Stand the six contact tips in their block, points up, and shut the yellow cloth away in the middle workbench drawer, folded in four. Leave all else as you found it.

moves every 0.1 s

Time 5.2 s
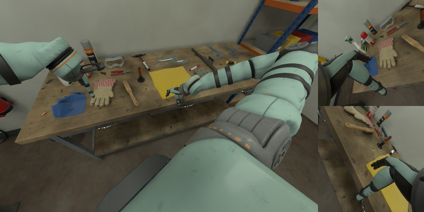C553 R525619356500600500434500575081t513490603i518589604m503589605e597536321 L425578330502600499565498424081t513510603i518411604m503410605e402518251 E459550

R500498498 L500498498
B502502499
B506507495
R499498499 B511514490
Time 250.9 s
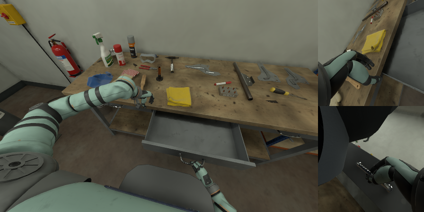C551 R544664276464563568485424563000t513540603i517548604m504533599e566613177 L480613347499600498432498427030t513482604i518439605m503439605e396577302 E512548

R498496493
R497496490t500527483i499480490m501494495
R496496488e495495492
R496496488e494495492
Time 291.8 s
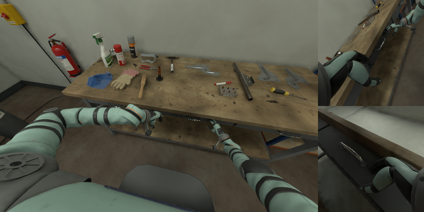C551 R587668343470553580481415549046t512510604i518568606m504568605e582608263 L493627324508600496432503427040t513487604i518434605m504434605e400583302 E512548

R500497502e500502497
R500497502e500504494
Re500501498
R500498501m498505501
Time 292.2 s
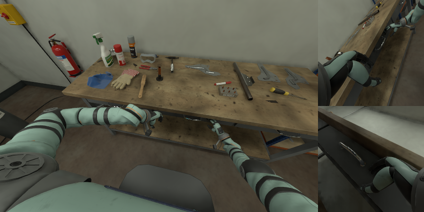C551 R587667344470553579481415549044t512510604i518568606m505565605e582609262 L493627324508600496432503427040t513487604i518434605m504434605e400583302 E512548

hold
R499499500m498506501
R498500493m498507501 L497498499
R497500484m498507501 L494498499
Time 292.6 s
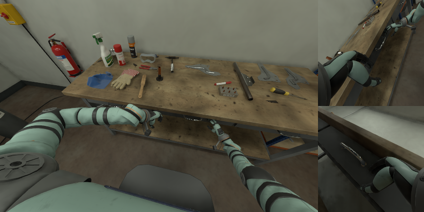C551 R587668341470553579481415550047t512510604i518568606m503571606e582612256 L491627324508600496432503427040t513487604i518434605m504434605e399583301 E512548

R495498473m500502500 L492497497
R493497468m501498500 L491496496
R495496478m501497500 L493497497
R498497492
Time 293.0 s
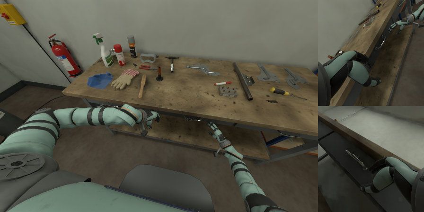C551 R585667332470553579481415550047t512510604i518568606m503570606e581620238 L489626323508600497432503427040t513487604i518434605m504434605e396581300 E512548

L500499501
hold
hold
hold
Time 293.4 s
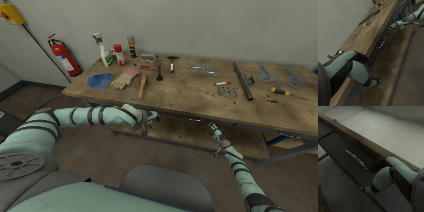C551 R585668332470553579481415550046t512510604i518568606m503569606e581620237 L489626323508600496432503427040t513487604i518434605m504434605e396581300 E512548

hold
R500497498 L499498498
hold
hold
hold
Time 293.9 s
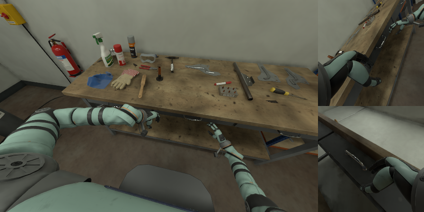C551 R585667332470553579481415550046t512510604i518568606m503569606e581620237 L489626323508600496432503427040t513487604i518434605m504434605e396581300 E512548

R498496484499500500500t500494500i500506500m500505500 L495498498t500506500i500494500m500494500
R497493469498500500500t500489500i500512500m500510500 L489496497t500512500i500489500m500489500
R496490463498499499500t500484500i500516500m500515500 L487495495t500516500i500484500m500484500
R495489463497499499500t500484498i500512499m500516499 L488494495t500518499i500486500m500483500
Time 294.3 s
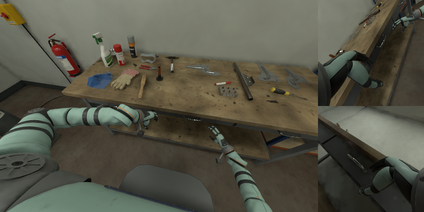C551 R584665321470556577480417552067t512500605i518580606m503579606e581622222 L485625322508600496432503427060t513497604i518424606m504424605e392579298 E512548

R494489464496499499500t500490498i500509498 L488495497t500514499i500489500m500486500
R495489466497498498500 L488495497i500493499
R496491473498498499500m500502500 L490496498i500496499
R498495481498499500500 L493498498
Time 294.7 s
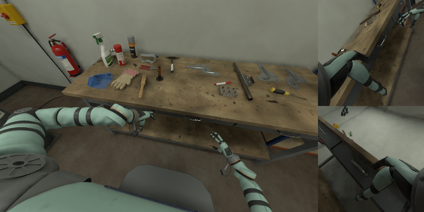C551 R582661307470561574477421556081t512490603i518585606m503590605e582620205 L480624322508600497432503426081t512511603i518412605m504411606e388575295 E512548

R499497490 L497498498
L499498499
hold
hold
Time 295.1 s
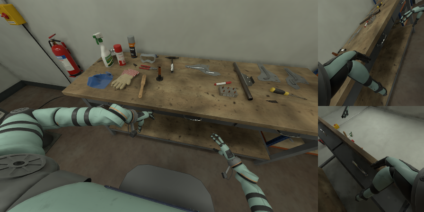C551 R582661305470561573477421557081t512490603i518585605m503590605e583619202 L479624321508600496432503427081t512511603i518411604m504410605e387574295 E512548

hold
hold
R500499500
hold
R500499499
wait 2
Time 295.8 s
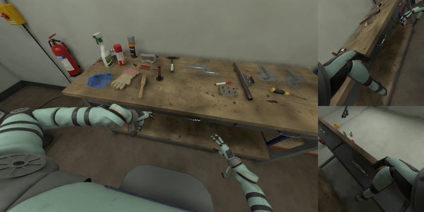C551 R582661305470561573477421557081t512490603i518586605m503590605e583619202 L479624321508600496432503427081t512511603i518411604m504410605e387574295 E512548

hold
hold
hold
Ri500503499
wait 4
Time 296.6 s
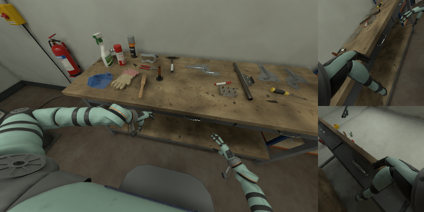C551 R582661305470561573477421557081t512490603i518588605m503590605e583619202 L479624321508600496432503427081t512511603i518411604m504410605e387574295 E512548

hold
hold
hold
hold
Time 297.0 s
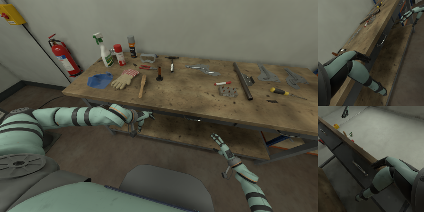C551 R582661305470561573477421557081t512490603i518588605m503590605e583619202 L479624321508600496432503427081t512511603i518411604m504410605e387574295 E512548

hold
hold
hold
hold
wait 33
done
